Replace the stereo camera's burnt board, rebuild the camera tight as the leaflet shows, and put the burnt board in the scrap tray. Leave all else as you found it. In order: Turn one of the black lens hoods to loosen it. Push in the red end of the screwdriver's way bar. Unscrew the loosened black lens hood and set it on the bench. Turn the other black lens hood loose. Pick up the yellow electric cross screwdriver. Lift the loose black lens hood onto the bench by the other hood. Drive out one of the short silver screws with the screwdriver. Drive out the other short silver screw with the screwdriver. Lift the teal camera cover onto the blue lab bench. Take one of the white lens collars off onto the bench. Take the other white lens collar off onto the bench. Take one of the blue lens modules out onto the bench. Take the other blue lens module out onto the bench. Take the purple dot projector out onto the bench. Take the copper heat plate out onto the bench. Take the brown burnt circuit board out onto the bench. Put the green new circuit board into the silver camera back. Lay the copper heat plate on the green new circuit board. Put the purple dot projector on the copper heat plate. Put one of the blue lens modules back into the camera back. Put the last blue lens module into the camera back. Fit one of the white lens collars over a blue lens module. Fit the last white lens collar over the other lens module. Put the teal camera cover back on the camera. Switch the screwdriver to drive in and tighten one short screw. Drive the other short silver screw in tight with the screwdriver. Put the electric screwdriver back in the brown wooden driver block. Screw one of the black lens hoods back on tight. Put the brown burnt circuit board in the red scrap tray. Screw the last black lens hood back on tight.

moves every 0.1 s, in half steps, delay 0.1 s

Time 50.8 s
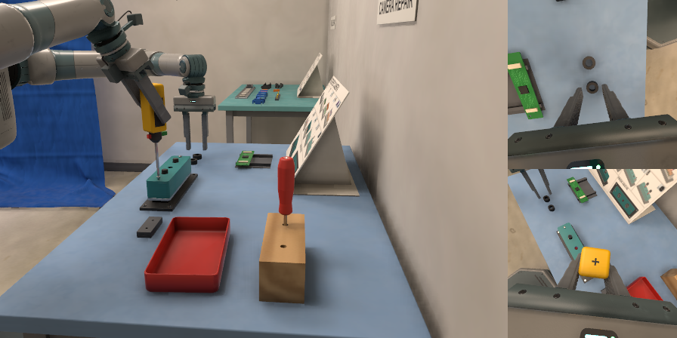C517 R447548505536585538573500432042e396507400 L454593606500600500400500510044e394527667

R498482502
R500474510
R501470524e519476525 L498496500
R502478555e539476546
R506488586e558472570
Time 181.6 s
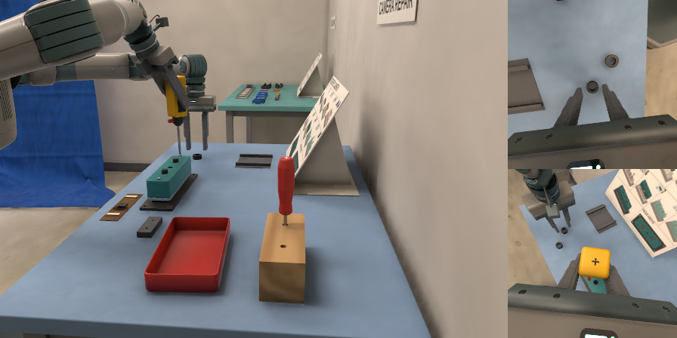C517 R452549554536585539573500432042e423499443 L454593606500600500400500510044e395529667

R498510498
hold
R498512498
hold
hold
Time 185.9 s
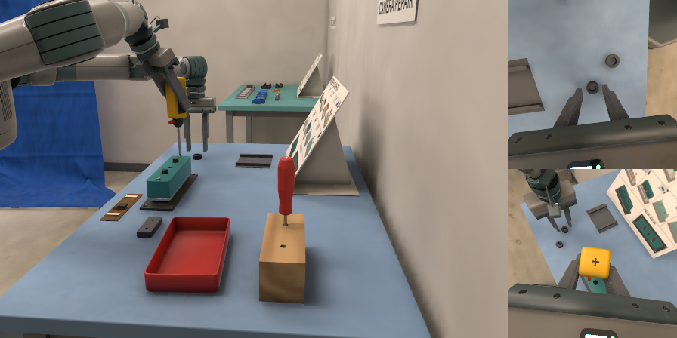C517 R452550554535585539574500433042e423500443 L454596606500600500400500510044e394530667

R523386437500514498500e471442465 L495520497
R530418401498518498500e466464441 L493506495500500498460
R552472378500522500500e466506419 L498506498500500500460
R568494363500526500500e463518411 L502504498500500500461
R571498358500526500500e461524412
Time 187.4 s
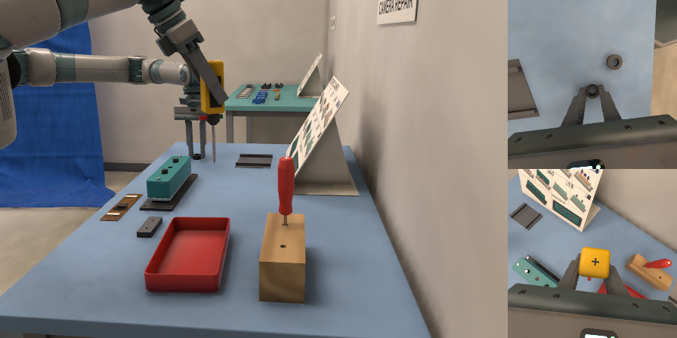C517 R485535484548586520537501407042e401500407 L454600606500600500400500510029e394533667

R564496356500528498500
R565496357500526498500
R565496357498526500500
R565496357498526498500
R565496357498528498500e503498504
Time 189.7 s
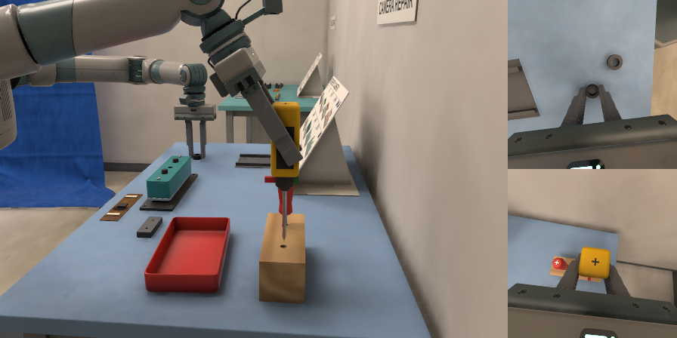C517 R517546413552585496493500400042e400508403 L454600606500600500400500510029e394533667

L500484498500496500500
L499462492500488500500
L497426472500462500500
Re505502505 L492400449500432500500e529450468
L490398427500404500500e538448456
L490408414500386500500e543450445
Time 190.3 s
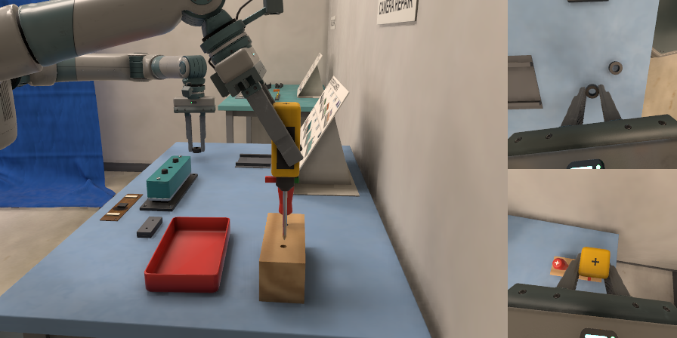C517 R518546413552585496492500400042e400508403 L454592602500600500400500493029e396529665

L490436406500376500500e545466438
L490462404498372500500e543478435
L490482404498370500500
L488494405498368500500
L490494402498366500500
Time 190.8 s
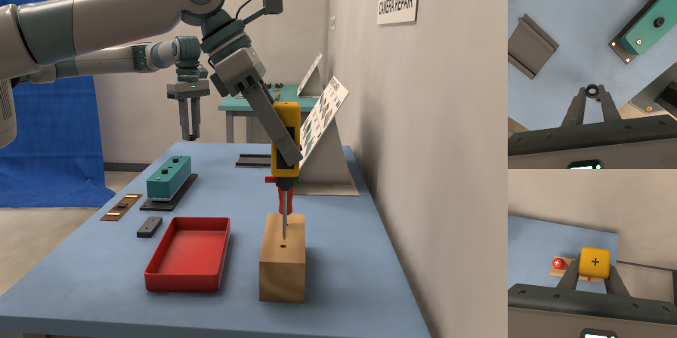C517 R517546413552585496493500400042e400508403 L452579584500600500438500421029e404522654

L489496400498366500500
L489498400500366500500e538492422
L489498400500366500500
L489498400500366500500
L489498400498364498500
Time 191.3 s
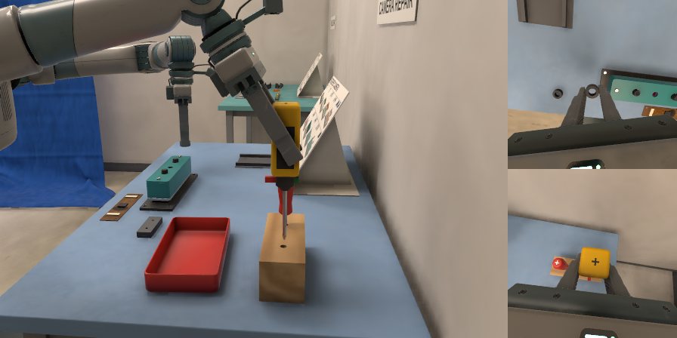C517 R518546413552585496493500400042e400508403 L450579564500600500526500403029e412520639

L489498400498362498500
L490498402498366498500e525492416
L490498414500384500500
L492498434500410500500
L495498460500444498500
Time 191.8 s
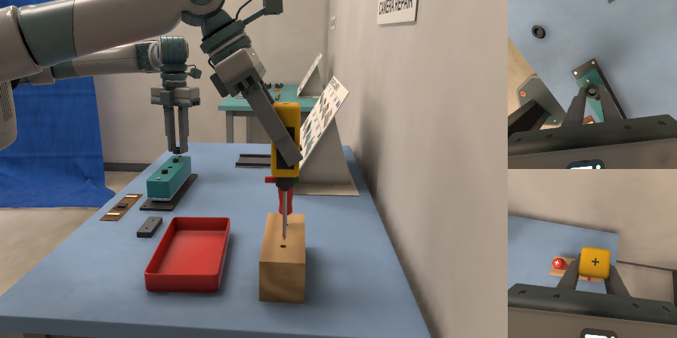C517 R518546413552585496493500400042e400508403 L449579544500600500592500462029e417518623

L495498483498472498500
hold
hold
hold
hold
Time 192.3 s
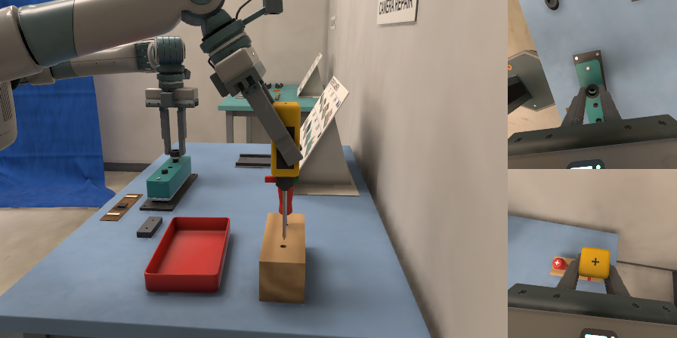C517 R518546413552585496493500400042e400508403 L448579539500600500599500486029e418518619

hold
hold
L496496503
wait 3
L498508502
L498518500
L498524500
L498524500
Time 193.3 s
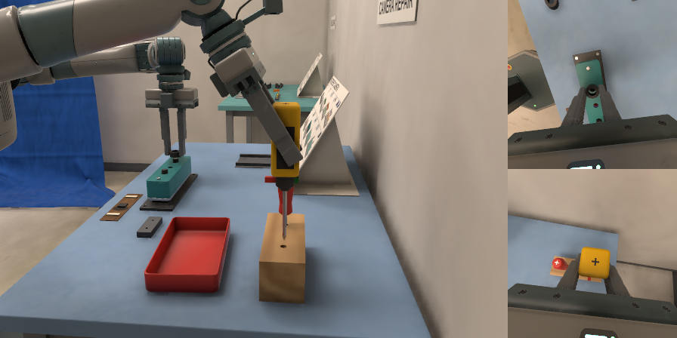C517 R518546413552585496493500400042e400509403 L448580539500600500599500486029e418519619

hold
hold
hold
hold
R496506503 L498504502500546500500
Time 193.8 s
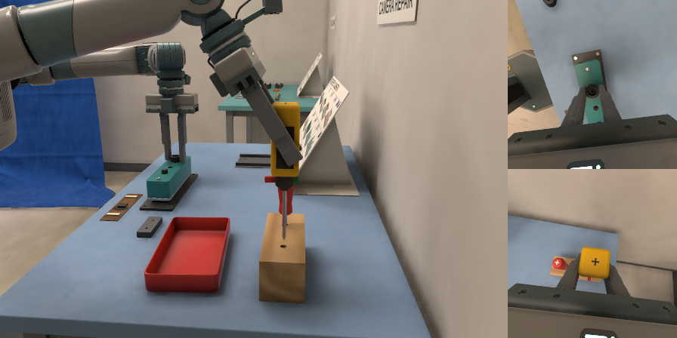C517 R517546413552585496493500400042e400508403 L448583539500600500599500486029e418520619

R496516503e504502501 L498504502500592500500
R496536503 L498504502500630500500
R496550503 L498504502500644500500
R496560503 L498504502500648500500e501506496
R496562503 L498504502500650500500
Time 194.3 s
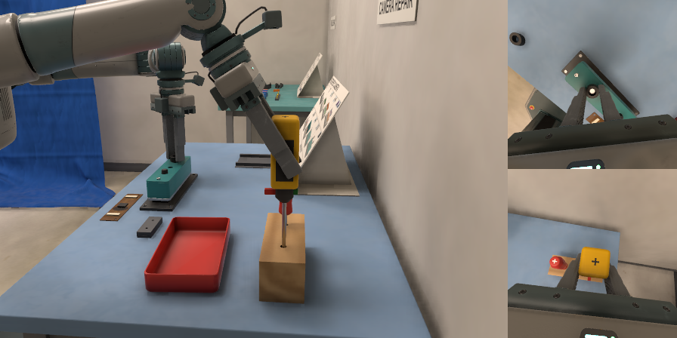C517 R517553413552585496492500400042e399510402 L448583539500600500568500427029e418521619

R496556503 L498504502500650500500
R496550503 L498504502500652498500
R498536500 L498504500500652500500e501508496
R496524503 L498502500500652500500
R496510503 L498502500500652500500
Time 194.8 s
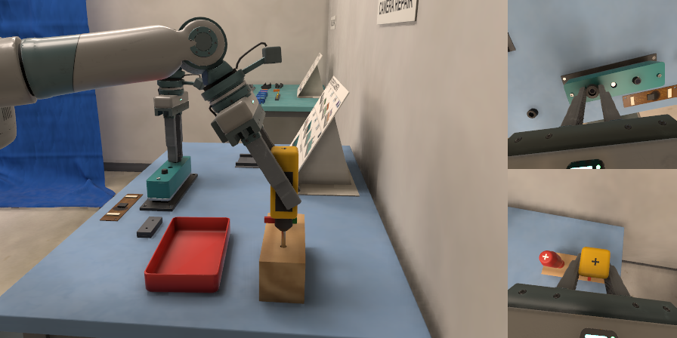C517 R517564413552585496492500400042e399515401 L448583539500600500471500404029e418522619

R496506503500502500532 L498502500500652500500
L498502500500650500500e500504498
L498502500500650500500
L498502500500650500500
R496494503 L498502500500652500500
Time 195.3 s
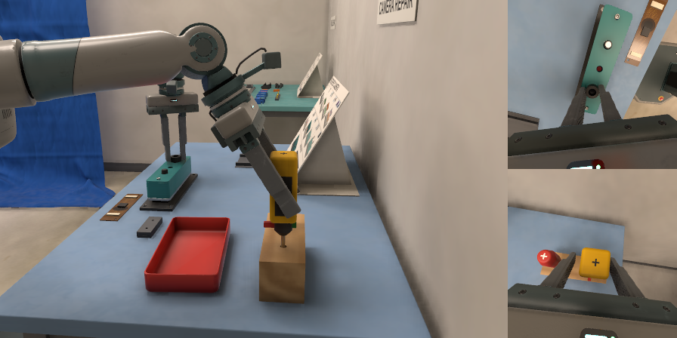C517 R517565413552585496492500400074e398515400 L448583539500600500401500486029e419522618

R490484502e505500503 L496502501498652500500e500504500
R480468504e493494495 L496502501498652500500
R464442503e481484485 L496502503498652500500
R450416505e472472479 L496502503500652500500
R438400506 L496502503500652500500
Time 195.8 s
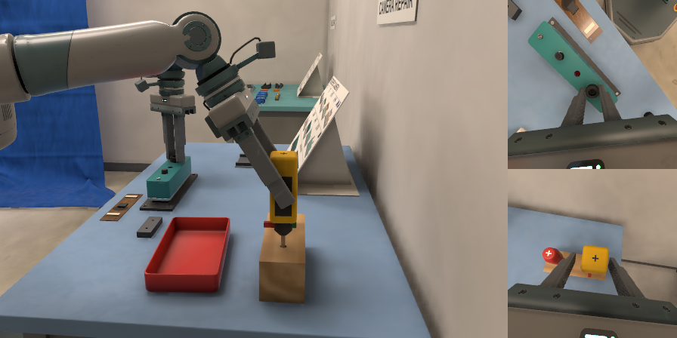C517 R514560414552585496492500400074e397514399 L448583539500600500430500572029e419522619

R432396509 L496502503500652500500
R425408510501512506500 L498502502500652500500
R415428514502528510500 L498502502500650500500e501506496
R398456519503550518500 L498502502500650500500
R382478524506568523500 L498502502500644500500
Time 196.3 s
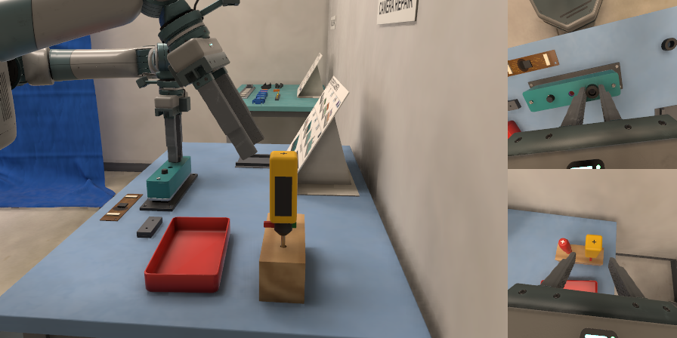C517 R500542415550586492483500401074e389508394 L448583539500600500527500596029e419523619

R369494529511578528500 L498502502500606500500
R364502532513584528500 L498502502500560500510
R362510536517586527500
R361522539519586525500e496492499 L498498500500500500500
R367546538521584523500 L496496501500456500500e501496496
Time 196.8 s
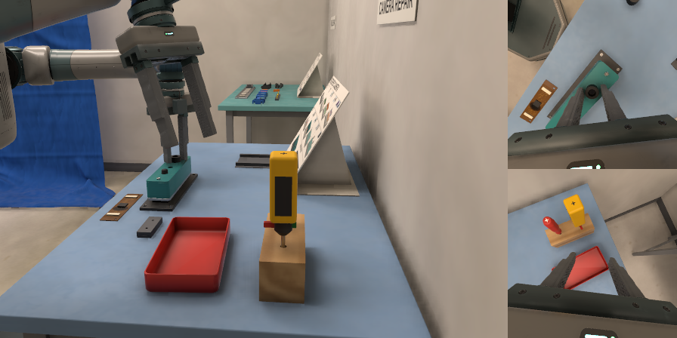C517 R475542421526594479435502424074e387504393 L448584539500600500574500567039e419524619

R373574538522578520500 L496496501500410500500
R381596537524574518500 L496498501500374500500
R385604538525574514500 L498500502500358500500e501498496
R383596540527576511500 L498498502500352500500
R380580543528578509500 L498498502500350500500
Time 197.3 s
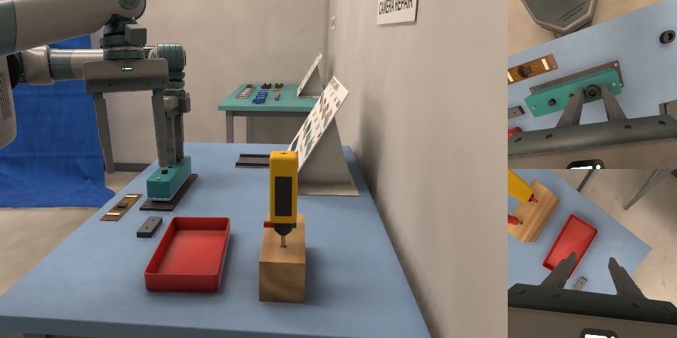C517 R451557428506599486405501468074e381508388 L448583539500600500516500599039e419523618

R392554541525570505500 L498496502500350500500
R413532533521558504500 L498498502500350500500e501500496
R445516523515536503500 L498498502500350500500
R472506513509520502500 L498500502500350500500
L498500502500350500500e501500496
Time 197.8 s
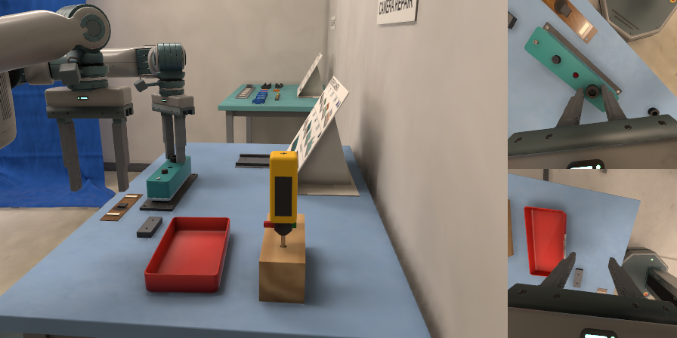C517 R433567434501600499400501508074e370515381 L448583539500600500423500563039e419523619

L498498500500350500500
R496498503 L498498500500350500500
Re502502502 L496498501500350500500e501496496
L496498503500350500500
L498498502500350500500
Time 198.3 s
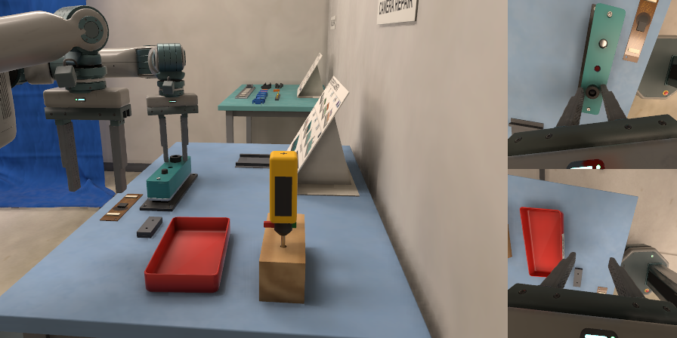C517 R433567435500600500401500510074e369514381 L448583539500600500406500465039e419523619

L498496502500350500500
L498498500500358500500e501496494
L498498500500396500500
L498500500500442500461
hold
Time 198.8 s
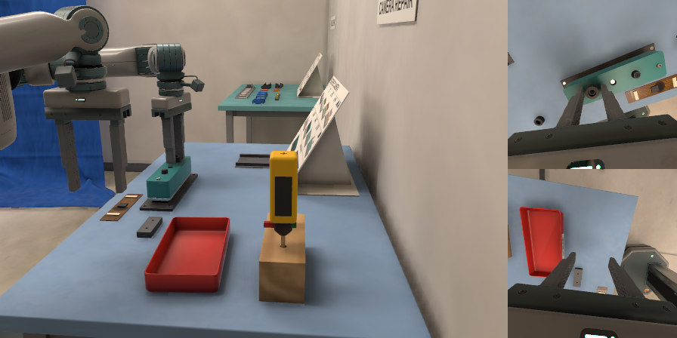C517 R433567435500600500401500510074e369515381 L448583539500600500471500404039e419522618

hold
L498498502498498500500
hold
hold
L498498502500508500500
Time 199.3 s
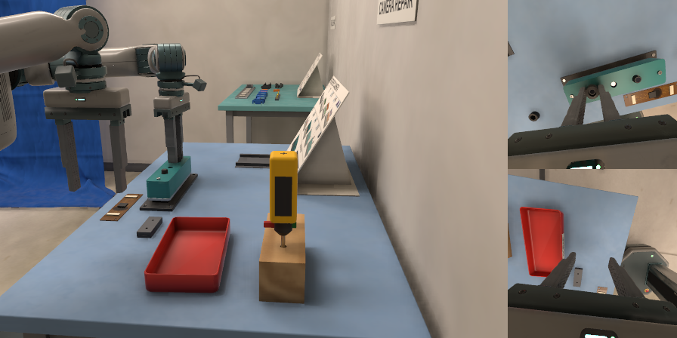C517 R433567435500600500401500510074e369515381 L448583539500600500477500403028e418522619

L498498500500546500500
L498498500500592500500
L498498500500626500500
L498498502500642498500e500502500
L498498502500648498500
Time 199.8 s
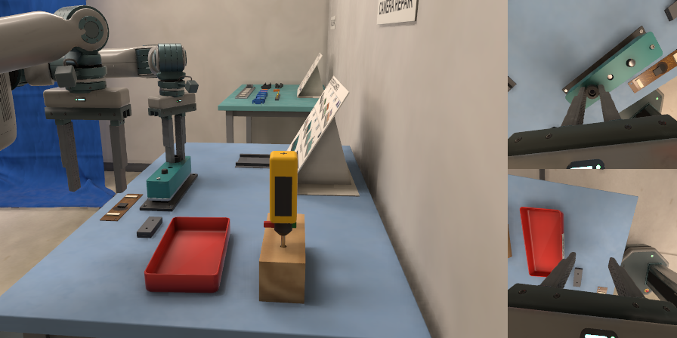C517 R433567435500600500401500510074e369515381 L448583539499600500434500425028e419522618

L498498502500650498500
L498498502500650498500
L498498502500650498500e501498496
L498498502500650498500
L498498502500650498500
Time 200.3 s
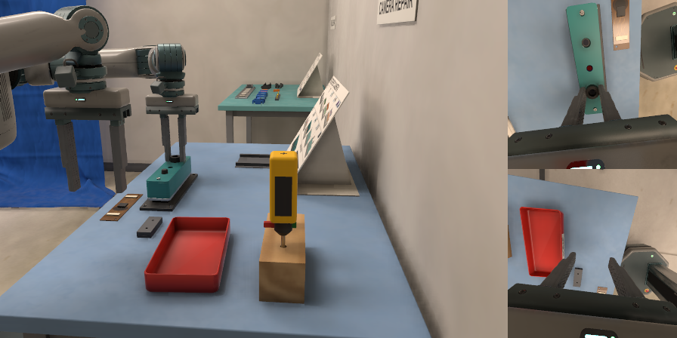C517 R433567435500600500401500510074e369515381 L448583539500600500402500518028e419523619

L498498502500650498500
L500498500500650500500
L500498500500650500500e501498494
L498498500500650498500
L498498502500650498500
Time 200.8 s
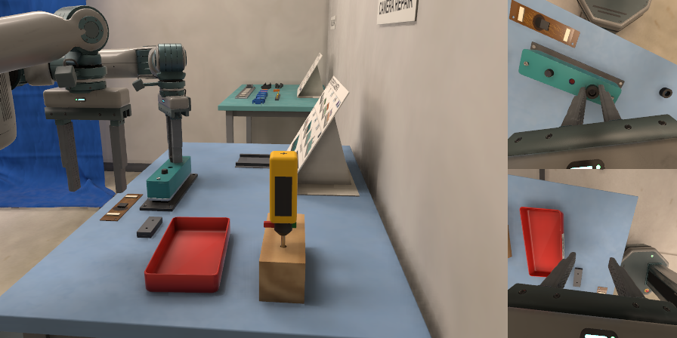C517 R433567435500600500401500510074e369515381 L448583539499600500466500594028e419523618

L498498502500650498500
L498496502500650500500
L498498500500642500500e501502496
L498498500500604500500
hold
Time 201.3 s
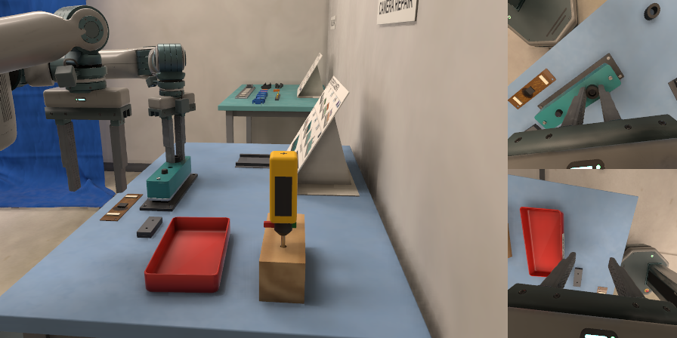C517 R433567435500600500401500510074e369515381 L448583539500600500562500578028e419523618

hold
hold
hold
hold
L498498500498502498510
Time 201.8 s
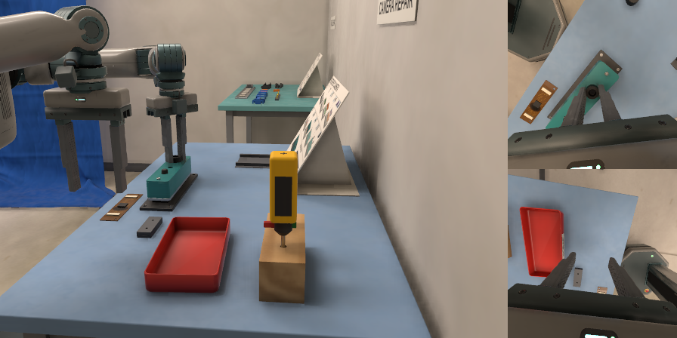C517 R433567435500600500401500510074e369514381 L448583539500600500574500567028e419523618

hold
L498498502
L498498502500500500500
L498498502500474500500
L498498502500432500500
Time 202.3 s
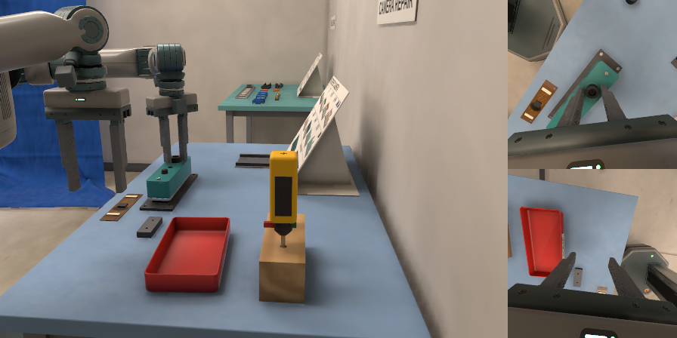C517 R433567435500600500401500510074e369514381 L448583539500600500574500567038e419523619

Re505500503 L498498502500390500500e501498496
L498498502500366500500
L498496500500356500500
L496496501500354500500
L496498501500352500500e501500496
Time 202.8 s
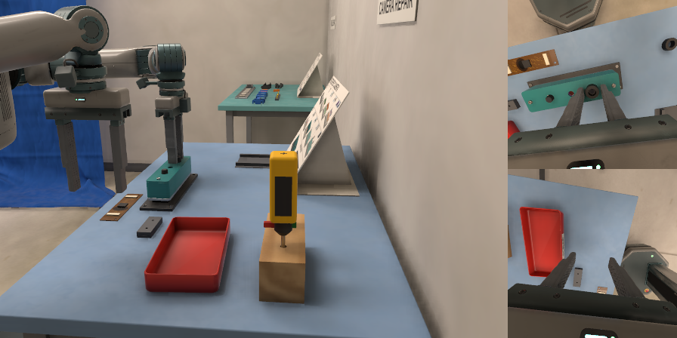C517 R433567435500600500401500510074e369514381 L448583539500600500506500600038e419523618

Re504502501 L498498502500352500500
L498498502500352500500
L498500502500352500500e500496498
Re504506501 L498498500500352500500
L498498502500352500500
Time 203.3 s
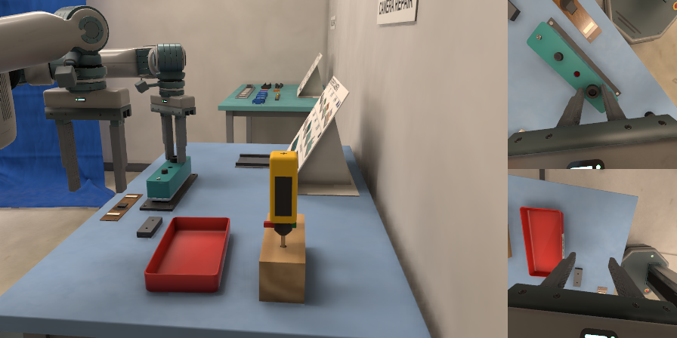C517 R433567435500600500401500510074e369515381 L448583539500600500418500557038e419523618

L498496502500352500500
L496498503500352500500
L498498502500352500500
L498498500500352500500
L498498500500352500500
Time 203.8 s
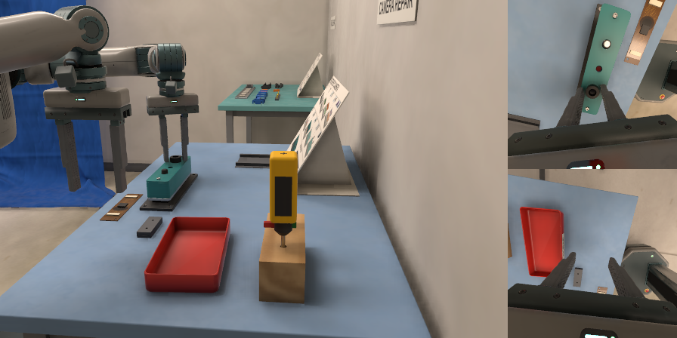C517 R433567435500600500401500510074e369515381 L448583539500600500409500459038e419522618

L498498500500352500500
L498498502500352500500e501498496
L498498502500352500500
L496498503500378500500
L496500503500420500500
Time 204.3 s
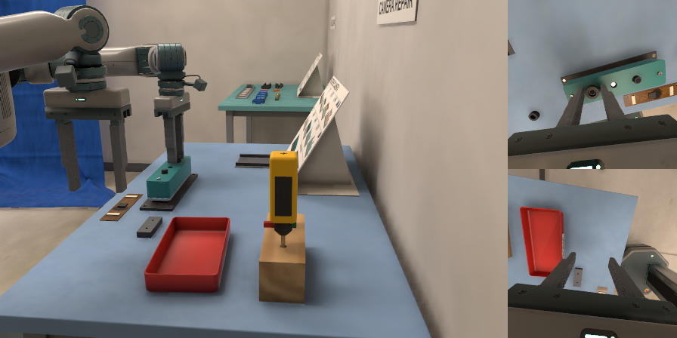C517 R433567435500600500401500510074e369515381 L448583539500600500487500401038e419522618

hold
hold
hold
hold
L498498500500500498462
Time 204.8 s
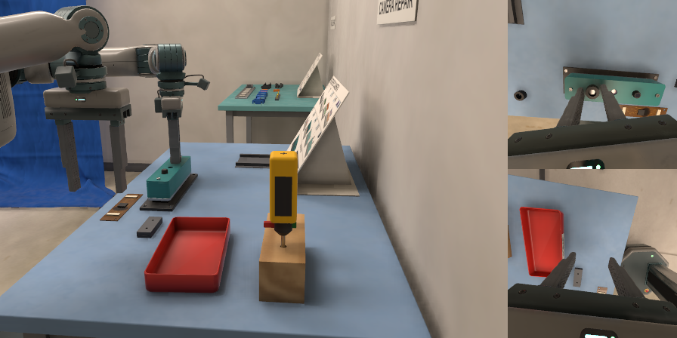C517 R433567435500600500401500510074e369514381 L448583539500600500513500401038e419522618

hold
hold
hold
L498498502500524500500
L498498502500564500500
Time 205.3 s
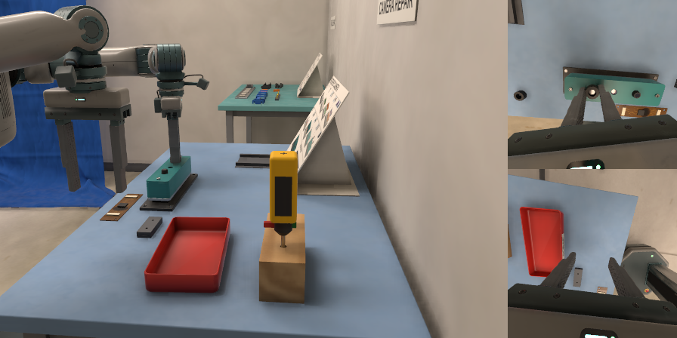C517 R433567435500600500401500510074e369514380 L448583539500600500512500401029e419522618

L498498502500602500500
L498498502500624500500e500502498
Re505504503 L498498502500632500500
L498498502500636500500
L498498502500638500500
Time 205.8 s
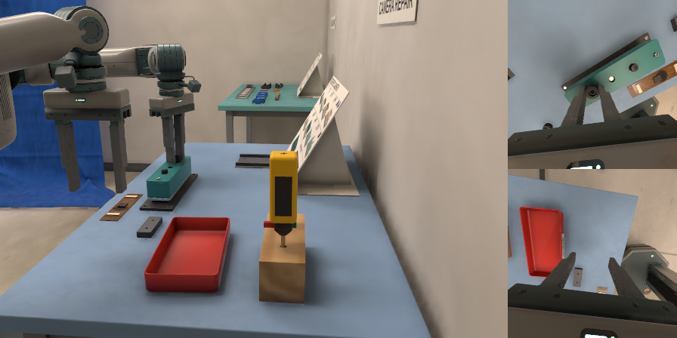C517 R433567435500600500401500510074e369515381 L448584539500600500444500417029e419522619

L498498502500638500500
L498498502500636498500e501500496
L498498502500636498500
L498498502500636498500
L498498502500638500500
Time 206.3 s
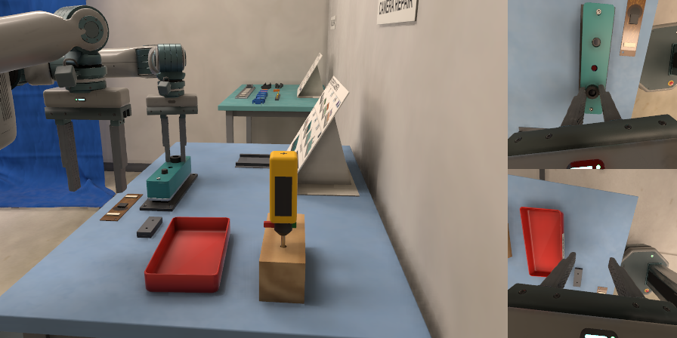C517 R433567435500600500401500510074e369515381 L448584539500600500400500498029e419522619

L498498502500638500500
L498498502500638498500e501500496
L498498502500636498500
L498498502500636498500
L498498502500636498500
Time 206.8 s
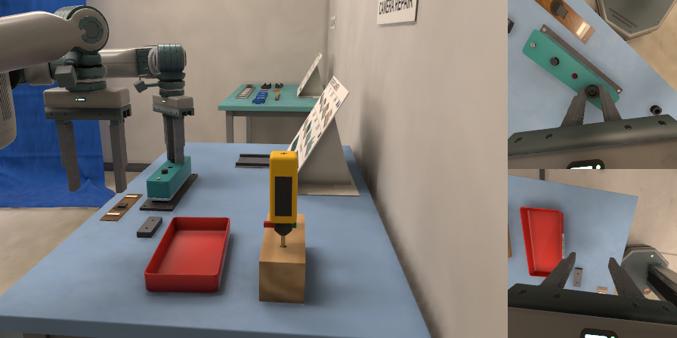C517 R433567435500600500401500510074e369515381 L448584539500600500440500580029e419523619

L498498502500638498500e501500496
L498498500500638500500
L498498500500638500500
L498498502500614498500
L498498502500574498500
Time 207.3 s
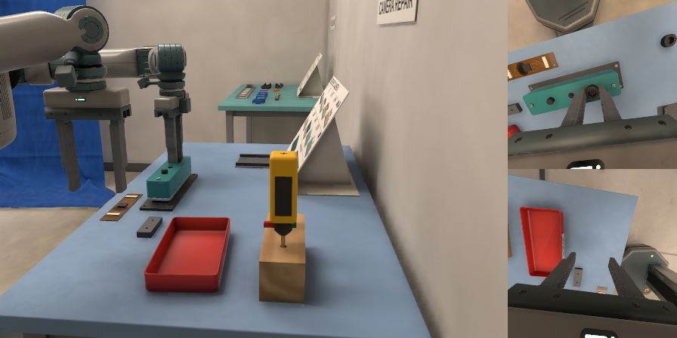C517 R433567435500600500401500510074e369515381 L448584539499600500530500595029e419523619

hold
hold
hold
hold
L498498502500520500500
